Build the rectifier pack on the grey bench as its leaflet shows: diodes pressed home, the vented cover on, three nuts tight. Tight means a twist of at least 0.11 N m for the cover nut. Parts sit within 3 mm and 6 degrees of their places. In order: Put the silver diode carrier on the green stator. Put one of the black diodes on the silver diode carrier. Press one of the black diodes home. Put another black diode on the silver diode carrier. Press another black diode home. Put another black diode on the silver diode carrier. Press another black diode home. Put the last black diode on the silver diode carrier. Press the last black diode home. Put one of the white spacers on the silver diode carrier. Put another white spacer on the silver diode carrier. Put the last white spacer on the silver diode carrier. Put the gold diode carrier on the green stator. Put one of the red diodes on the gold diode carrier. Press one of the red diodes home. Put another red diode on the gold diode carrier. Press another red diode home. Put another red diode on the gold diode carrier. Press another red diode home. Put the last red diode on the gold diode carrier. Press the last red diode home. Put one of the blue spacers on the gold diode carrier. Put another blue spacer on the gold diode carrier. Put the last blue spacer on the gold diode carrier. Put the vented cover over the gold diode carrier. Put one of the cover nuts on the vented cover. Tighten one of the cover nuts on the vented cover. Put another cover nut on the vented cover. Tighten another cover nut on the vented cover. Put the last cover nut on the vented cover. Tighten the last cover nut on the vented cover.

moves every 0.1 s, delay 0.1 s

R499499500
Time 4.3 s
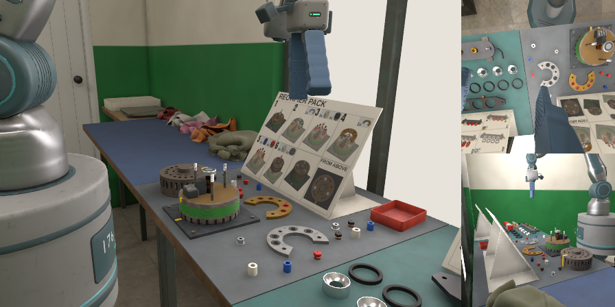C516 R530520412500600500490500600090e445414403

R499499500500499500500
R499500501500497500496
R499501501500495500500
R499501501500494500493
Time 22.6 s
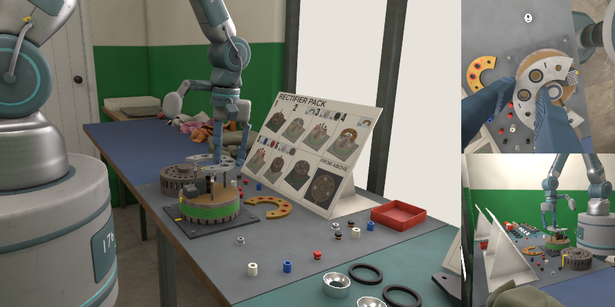C516 R494566460492600500401492508035e455423430

R499499498
R499500498
R499500497
hold
R500500498
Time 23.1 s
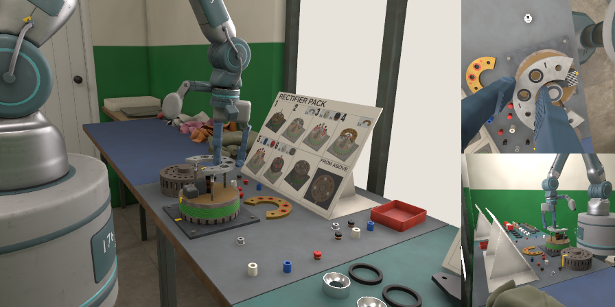C516 R494567460492600500401492508035e455423430

R500500498
hold
hold
hold
R499499499500501500500
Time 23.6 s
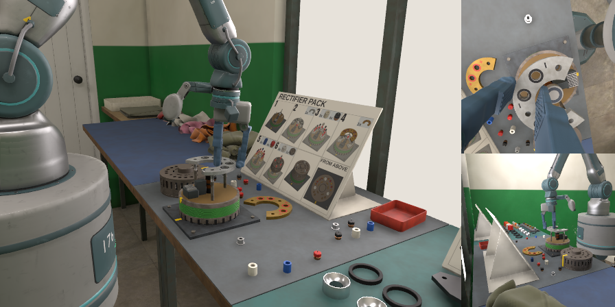C516 R495567460492600500401492508035e455424430

hold
R499500499
hold
R499500499
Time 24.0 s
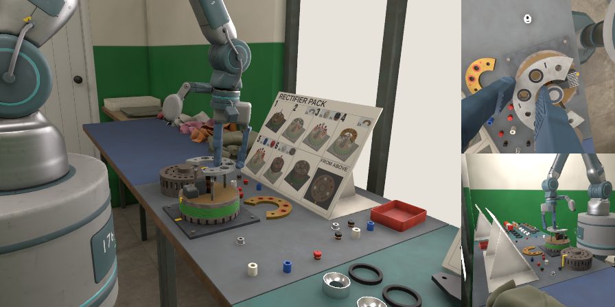C516 R495568460492600500401492509035e455424430

hold
R499500499
hold
hold
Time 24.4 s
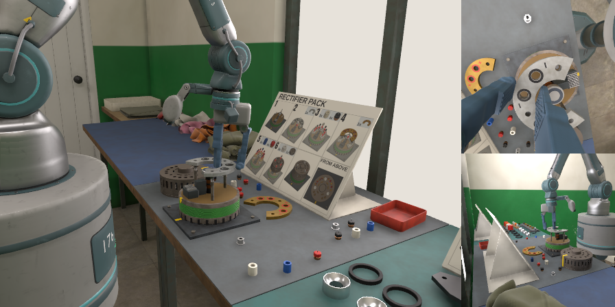C516 R495568460492600500401492509035e456424431

R500499499
R500500499
hold
R499500499
hold
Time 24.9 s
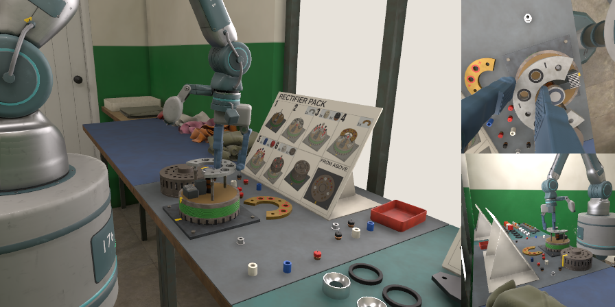C516 R495569460492600500401492509035e456424431

hold
R499499499
R499500498
hold
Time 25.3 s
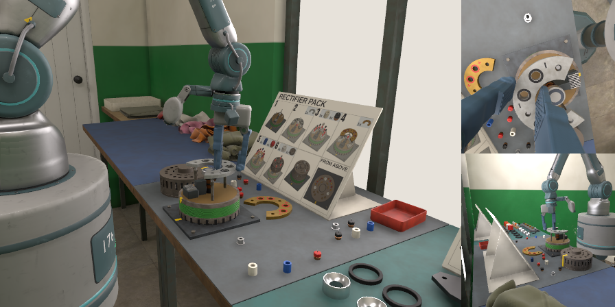C516 R495569460492600500401492509035e457425431

R499500499
hold
R499498499
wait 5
R499499499500500500515
R499499499500500500507
hold
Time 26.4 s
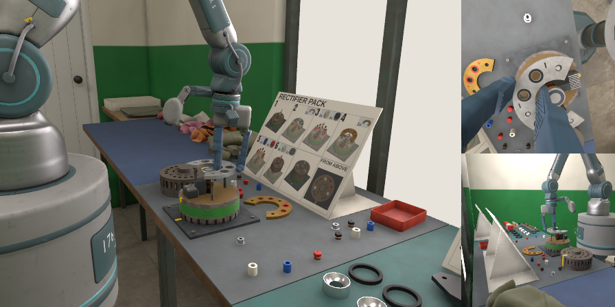C516 R495569459492600500401492509035e457425431

hold
hold
hold
hold
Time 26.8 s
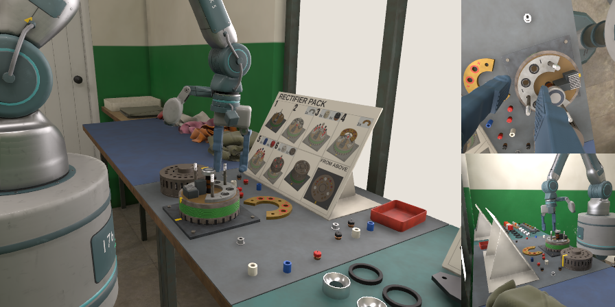C516 R495569459492600500401492509043e457425431

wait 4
R499497499
R499494499
R499491499
R499490499
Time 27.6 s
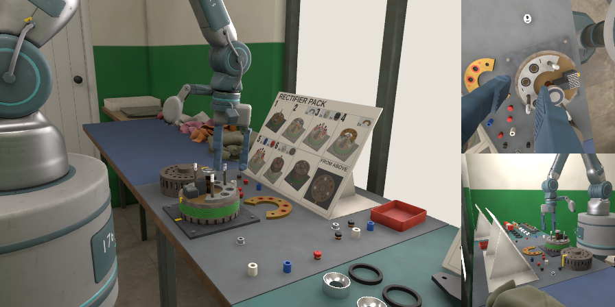C516 R495568459492600500401492509043e456424431

R500492499
hold
hold
hold
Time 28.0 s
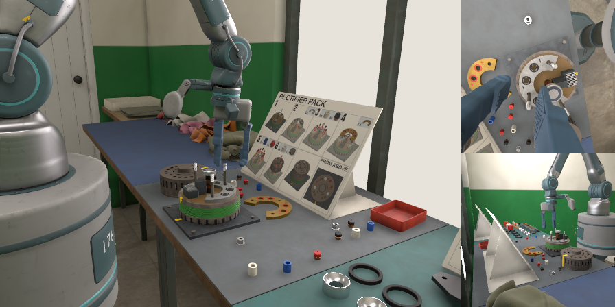C516 R495566459492600500401492509043e455423430

hold
hold
hold
R499499498
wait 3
R503496497501501499500
R507493494501502499500
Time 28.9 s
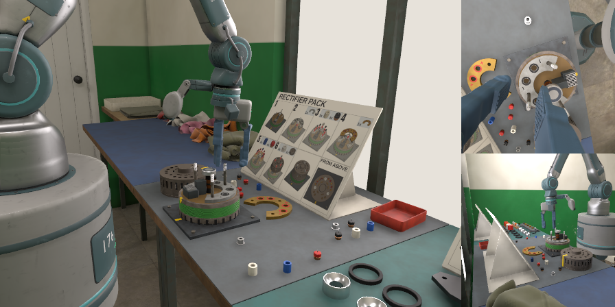C516 R495566459492600500401492509043e455423430

R511492492500504499500
R513494491500506500497
R516495490500508500500
R520495489500508499489
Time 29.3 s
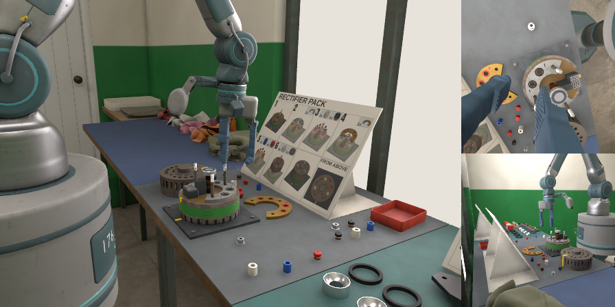C516 R499564456493600501401493515043e455422427

R524495487500509498500
R528497486500509498492
R532499484500510499500
R536501483499511499500
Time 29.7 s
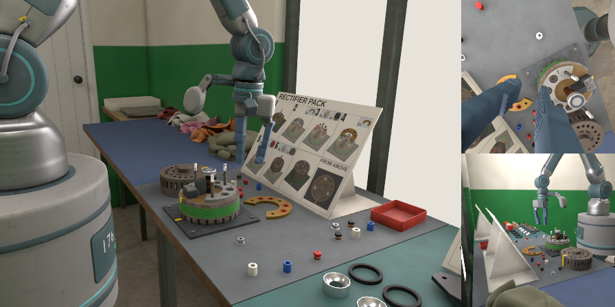C516 R509562451494600502404494528024e459424424

R539503482499511498500
R541505482500511498500
R542507481500512498500
R543509480499512498503
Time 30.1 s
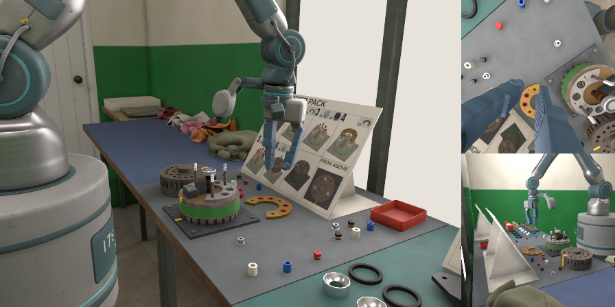C516 R526564444496600502410495543024e468429421

R542512482499512498503
R540515483499511498503
R536519485499510498496
R531522487500510498500
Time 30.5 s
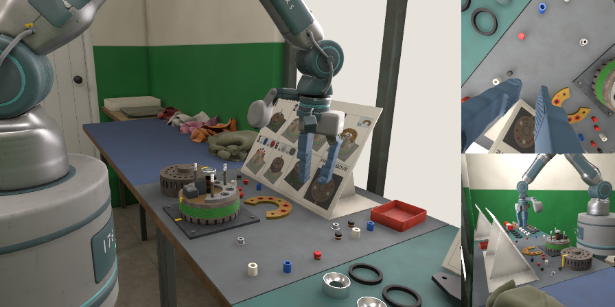C516 R544569436497600502419497558027e480438418

R524524490500510498500
R518525493499509498500
R512525497499508498500
R507523499500507498500
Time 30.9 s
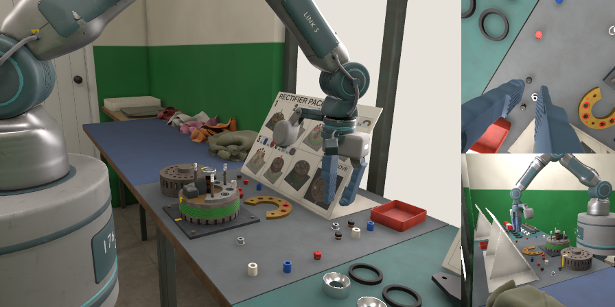C516 R556580432499600501428498569022e489449417

R503519499500506499500
R501516499500504499500
R500514499500502499500
R500511499
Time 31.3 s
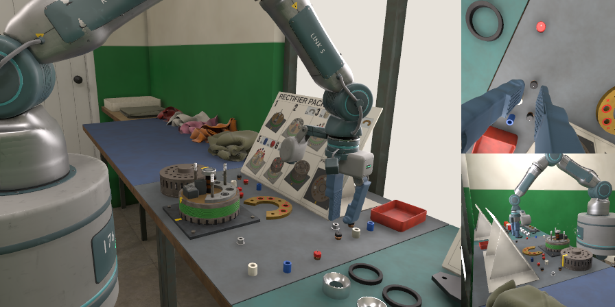C516 R558589431500600501434499575022e494455417

R499506499
hold
R499498500
hold
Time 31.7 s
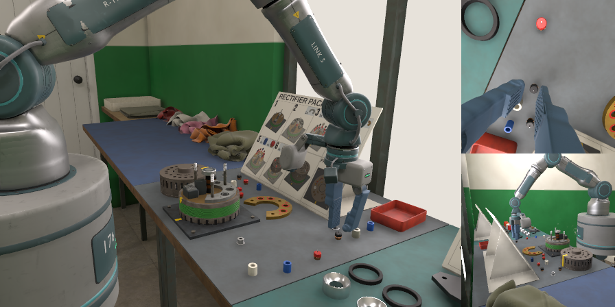C516 R558593431501600501435500576022e495457417

hold
hold
hold
R499499500
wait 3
R499500500
R499502499499500501500
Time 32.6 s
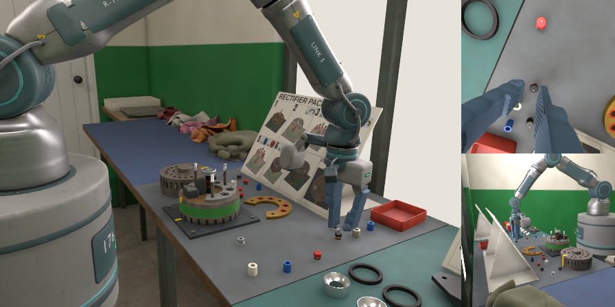C516 R558593431501600501435500576022e495457418

R499505499
R499506499
R499507499
R499507499
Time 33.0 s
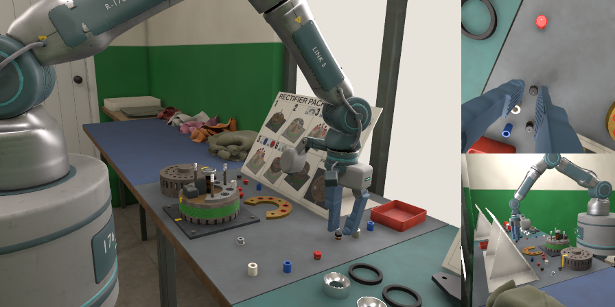C516 R558595431500600500435500576022e496459418

R499507500
R499505500
R499503500
R499501499
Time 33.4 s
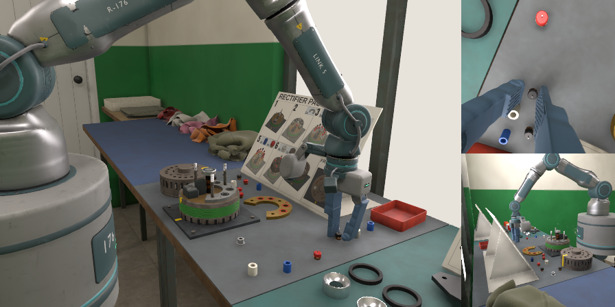C516 R558598431500600500435500576022e497461418

R499500499
hold
R499499499
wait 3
R500499500500501500488
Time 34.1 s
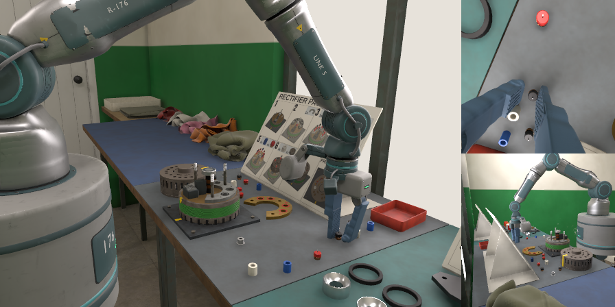C516 R558599431500600500435500576022e497462418

hold
R499499499500500500500
R499499499500499500495
hold
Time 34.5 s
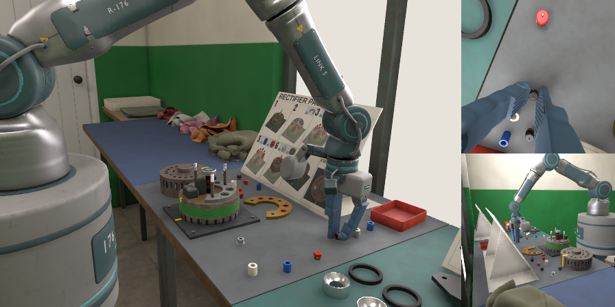C516 R558599431500600500435500576013e497462418

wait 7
R499498500
R499496500
R499494500
R499492500
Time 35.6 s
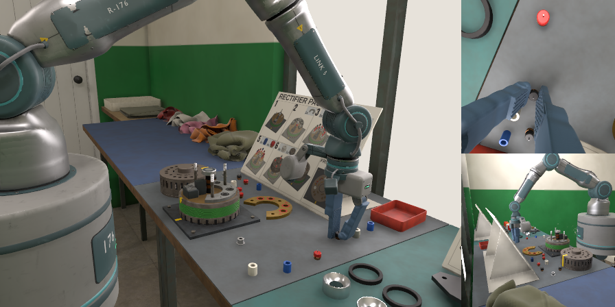C516 R558599431500600500435500576013e497462418

R499490500
R499488500
R499486500
R499485499
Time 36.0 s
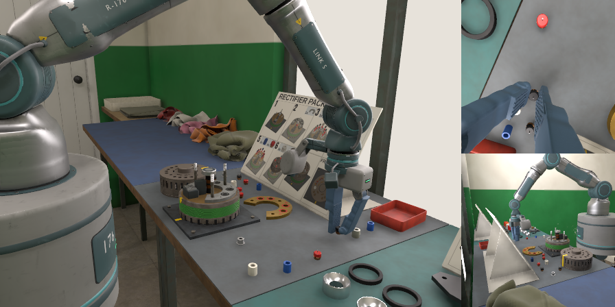C516 R558595431500600500435500576013e496459418

R499485499
R499487499
R499492499
hold
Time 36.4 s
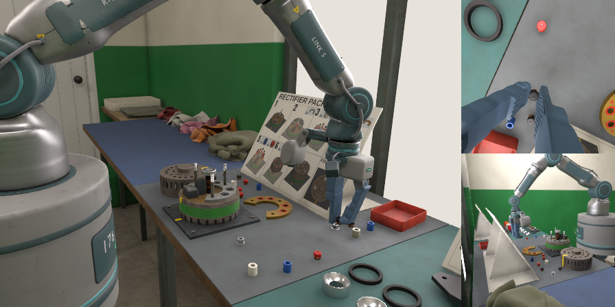C516 R558589431500600500435500576013e494456417

hold
hold
R498492500
R497486501
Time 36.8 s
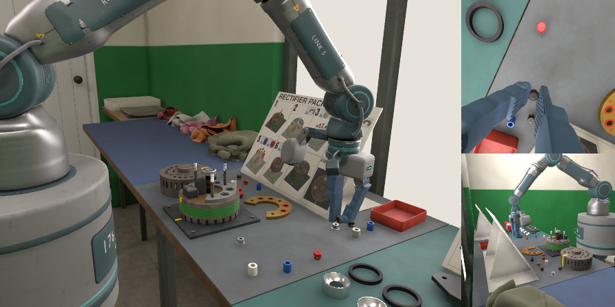C516 R558589431499600500435500576013e494455417

R495481502
R492480502500499500500
R488477503500498500500
R483474505500498500500
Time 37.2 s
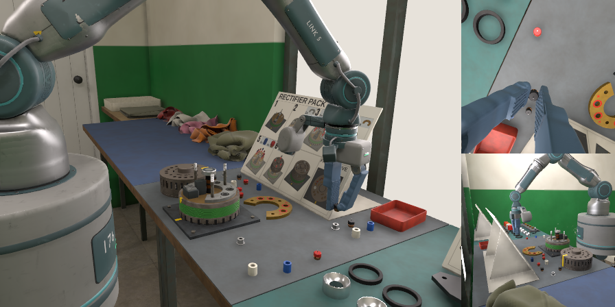C516 R556581432500600500434500575013e490450417

R476472507500498500500
R470471509500497501500
R464471512500497501500
R459473514500497501500
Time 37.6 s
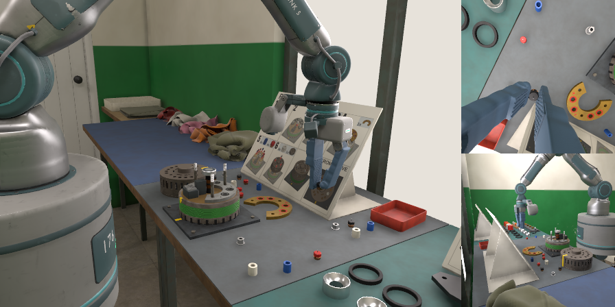C516 R546570435500600500431500573013e481439418

R454478515500497501500
R451483516500497501500
R450490517500497501500
R451495517500497501500
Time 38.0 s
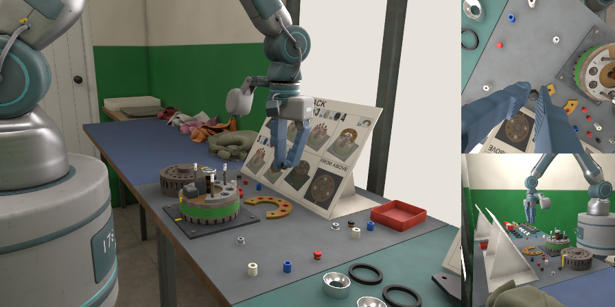C516 R526561442500600499428501570013e467428420

R454499516501497501500
R458501515501498500500
R463502512500498500500
R468503510500498501500
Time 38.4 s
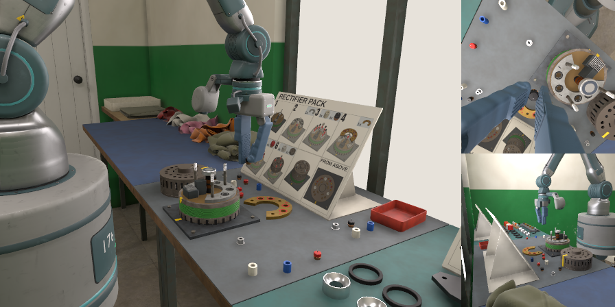C516 R507562450501600500426501567013e456422423

R474505508501498501500
R479507506
R485509504500499500500
R491510502
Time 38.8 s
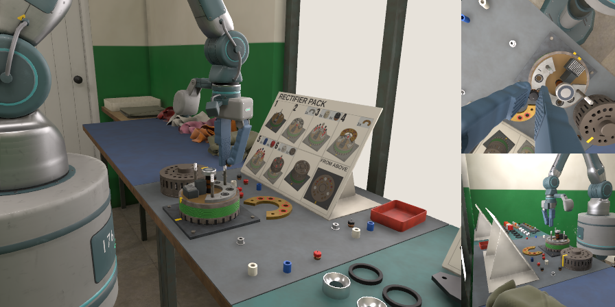C516 R497564453500600500424500565013e452421426

R495507500
R498501499501500500500
R499498499
hold
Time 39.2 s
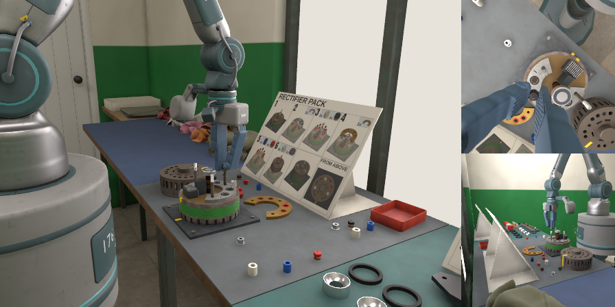C516 R496567454500600500424500565013e453422427

hold
R500501499
R500504499
R500507499
R499509498
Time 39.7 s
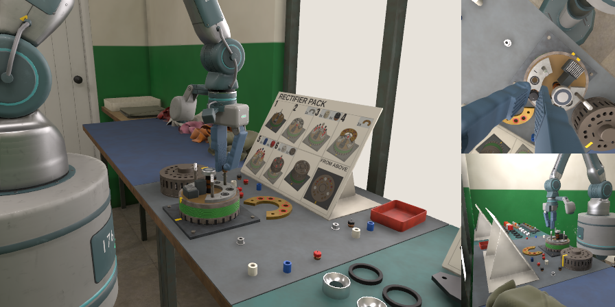C516 R496568454500600500424500565013e454422428

R499511498
R499513498
R499514498
R499514498
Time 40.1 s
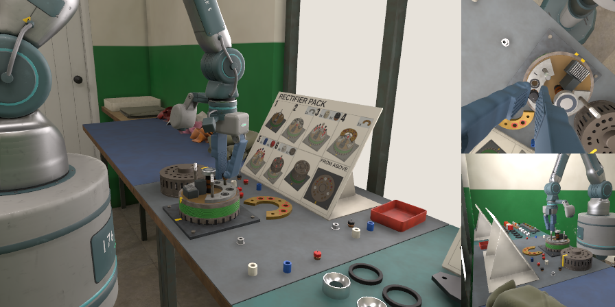C516 R496573453500600500424500565013e458425430

R499512497
R499510498
R499507498
R499505499
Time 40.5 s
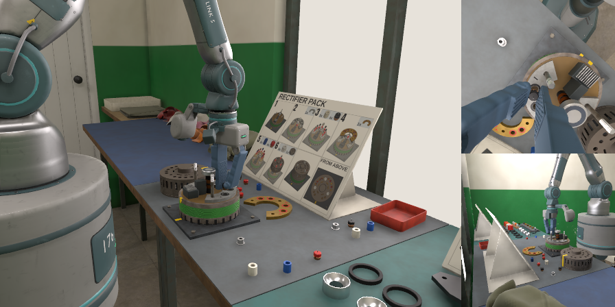C516 R496579453500600500424500565013e462428432

hold
hold
hold
hold
R499499499
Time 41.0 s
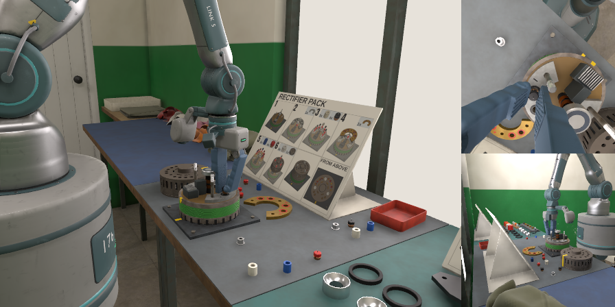C516 R496581453500600500424500565013e463429433

R499500499
hold
R499500499
R499500499
hold
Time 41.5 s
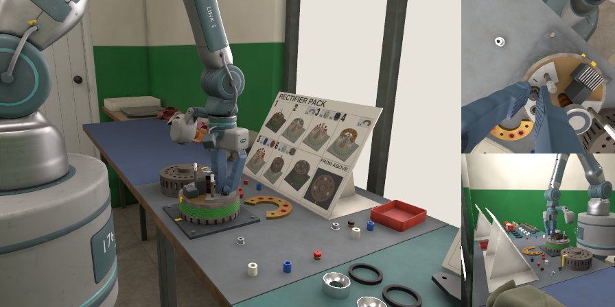C516 R496581453500600500424500565013e463429433

hold
R499499499
hold
hold
R499499498
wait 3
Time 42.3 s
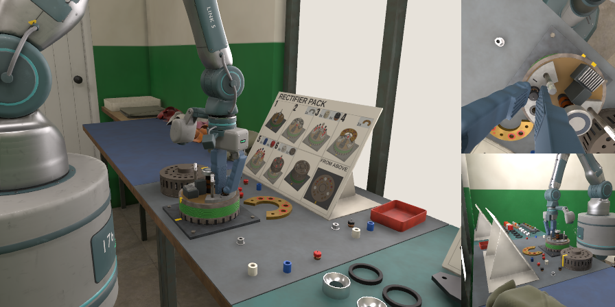C516 R496581453500600500424500565013e463429433

hold
hold
hold
hold
hold
R499500499
hold
hold
R499500499
hold
hold
R499500499
hold
hold
R499501499
hold
R499499499
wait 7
R499500500
hold
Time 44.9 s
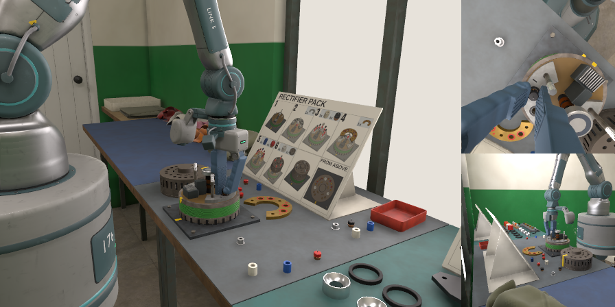C516 R496582453500600500424500565013e464430433

hold
R499501499
R499502499
hold
hold
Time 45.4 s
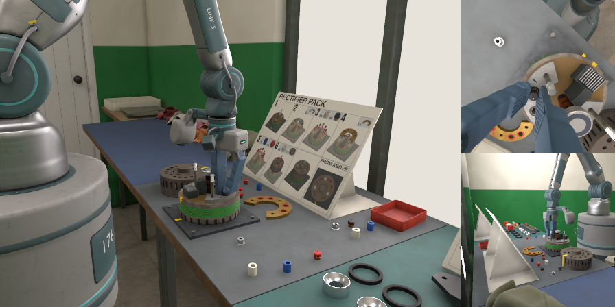C516 R496582453500600500424500565013e464430433

hold
hold
hold
R499500499
R499499499500499500514
R499499499500499500507
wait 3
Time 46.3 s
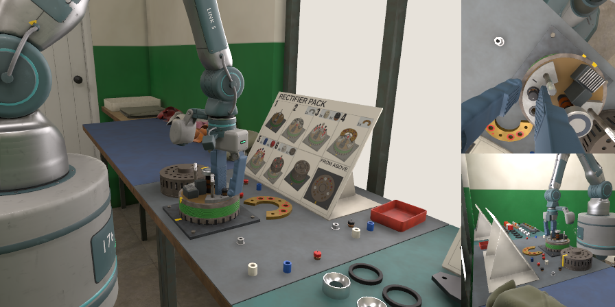C516 R496582453500600500423500564021e464430433

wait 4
R499498499
R499497500
R499495500
R499492499
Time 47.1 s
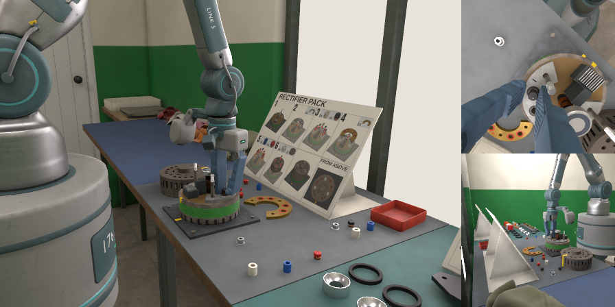C516 R496581453500600500423500564020e463430433

R499490499
R499490499
hold
R499497499
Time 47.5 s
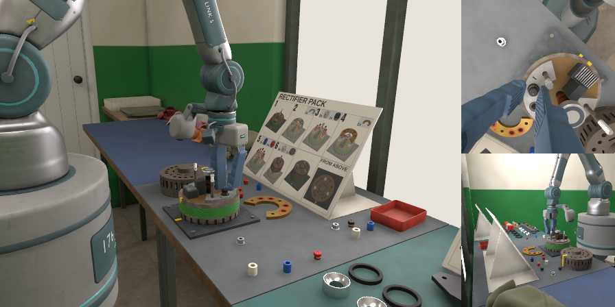C516 R496578453500600500423500564020e461428432

hold
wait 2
R500499498
R501500497
R502500496
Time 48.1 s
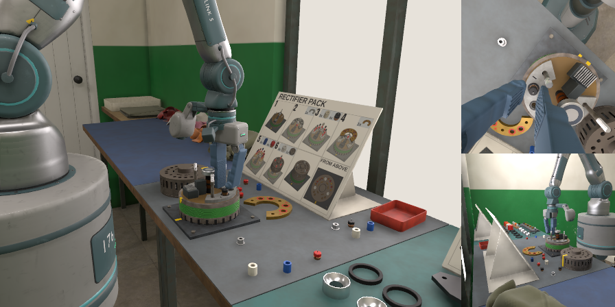C516 R496578453500600500423500564020e461427432

R502499496500501500500
hold
hold
R499499499
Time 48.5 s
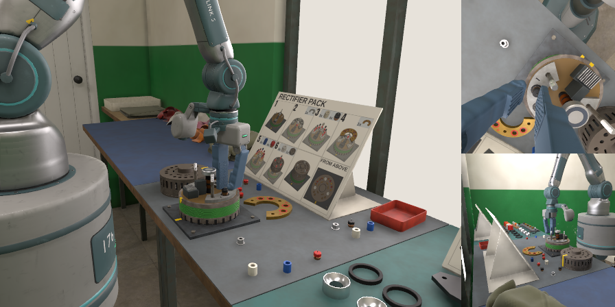C516 R497578452500600500424500565020e461427431

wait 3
R499500499
hold
R500500499
R500500499
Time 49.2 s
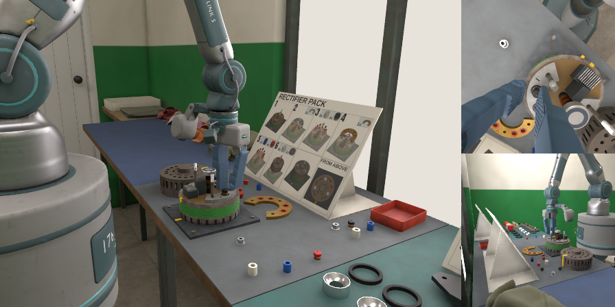C516 R497578452500600500424500565020e462428431

R500501499
hold
R499502499
R499503499
hold
R500503499
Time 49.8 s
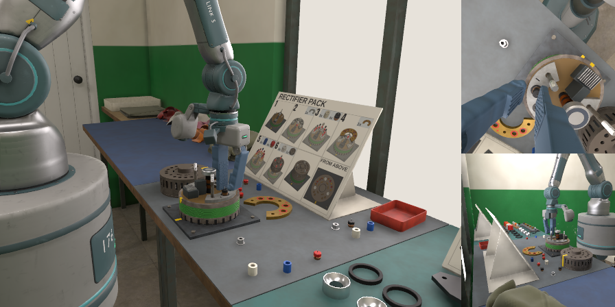C516 R497579452500600500424500565020e462428431

R500503498
R500504498
hold
R499504498
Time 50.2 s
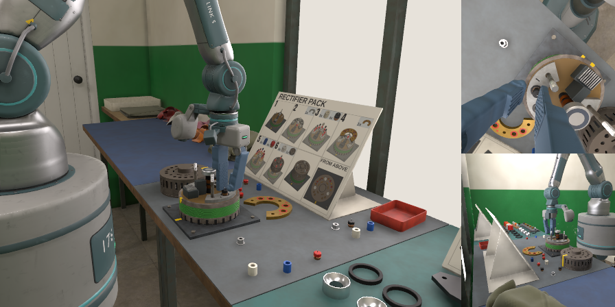C516 R497579452500600500424500565020e462428431

hold
R500505498
R500506498
hold
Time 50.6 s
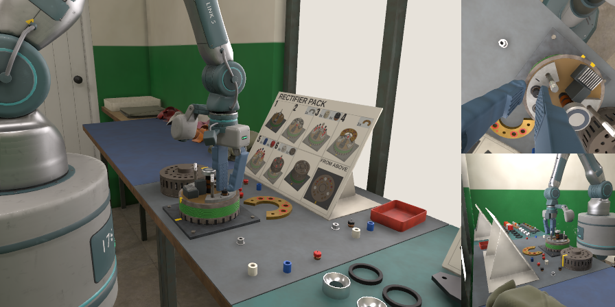C516 R497579452500600500424500565020e462428431

R499505499
hold
R499506499
hold
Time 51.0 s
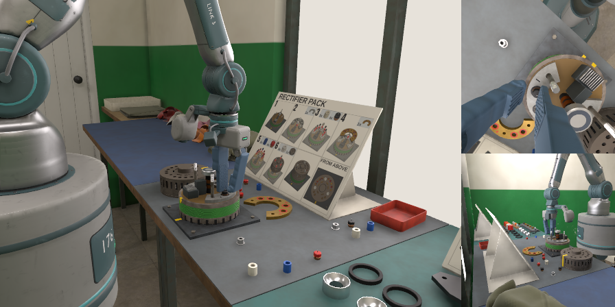C516 R497580452500600500424500565020e463429432

R499507499
R499508499
hold
R499509499
hold
R499499500
R499499499
hold
